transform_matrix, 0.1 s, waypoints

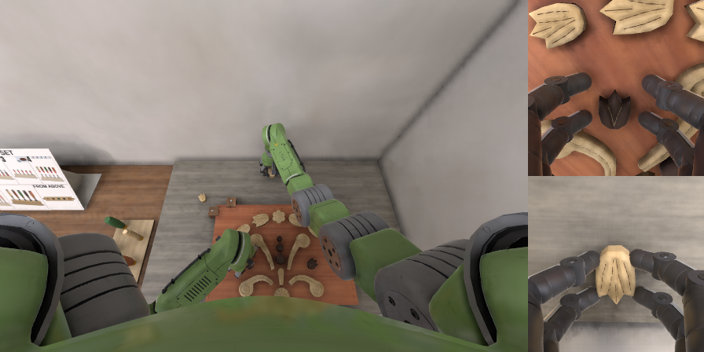R 582 -37 31, 0 0 -100, -5 100 0, 21, tips 18 -19 145, 18 18 145, -18 22 146, -18 -22 147. L 193 73 60, 0 -1 -100, 83 -56 1, 40, tips 18 28 146, 18 -28 147, -18 -29 147, -18 29 147. Base. Head 0 60. Camera 100 1 835, 49 0 -87, 0 -100 0
right matrix: -0.999 -0.050 0.000 0.582 -0.050 0.999 -0.001 -0.037 0.000 -0.001 -1.000 0.031; gripper: 0.021; thumb: 0.018 -0.019 0.145; index: 0.018 0.018 0.145; middle: -0.018 0.022 0.146; ring: -0.018 -0.022 0.147
left matrix: 0.564 0.826 0.000 0.193 0.826 -0.564 -0.011 0.073 -0.009 0.006 -1.000 0.060; gripper: 0.040; thumb: 0.018 0.028 0.146; index: 0.018 -0.028 0.147; middle: -0.018 -0.029 0.147; ring: -0.018 0.029 0.147
base: 0.000 0.000 0.000
head: -0.001 1.052

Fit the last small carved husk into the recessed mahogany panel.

right matrix: -0.999 -0.051 -0.001 0.582 -0.051 0.999 -0.001 -0.037 0.001 -0.001 -1.000 0.058; gripper: 0.007; thumb: 0.018 -0.005 0.139; index: 0.018 0.000 0.138; middle: -0.018 -0.001 0.137; ring: -0.018 0.002 0.136
left matrix: 0.564 0.826 0.002 0.192 0.826 -0.564 -0.013 0.073 -0.010 0.009 -1.000 0.074; gripper: 0.039; middle: -0.018 -0.029 0.146; ring: -0.018 0.028 0.147
base: -0.001 0.000 0.000
head: -0.011 1.046
